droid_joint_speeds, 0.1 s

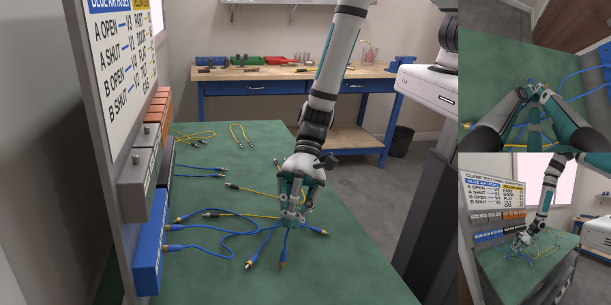R joints -17 50 118 -60 -39 122, 528 291 106, 28 66 -70, 79 -57 -22, 0, tips 0 -7 150, 8 -1 151, 4 8 151, -5 7 150, -8 -3 146. Torso joints 850. Base. Camera 662 797 520, 0 -90 -45, -100 -1 1

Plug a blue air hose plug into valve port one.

[-0.09, 0.03, -0.14, -0.48, 0.11, 0.30, 0.68, 0.000, 0.000, 0.000, 0.000, 0.000, 0.000, 0.000, 0.000, 0.000, 0.000, 0.000, 0.000, 0.000, 0.000, 0.000, 0.000, 0.000, 0.000, 0.00]
